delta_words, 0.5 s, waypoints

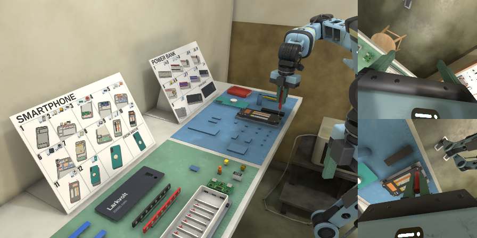R 437 497 1121, 0 100 0, 70 0 -71, 11. L 317 377 416, 0 100 0, 8 0 -100, 110. Base. Camera 1418, 0 46 89, 100 0 0

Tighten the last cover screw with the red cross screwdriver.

R left 1 down 4 tipaway 0 close 8 L right 0 B500500500
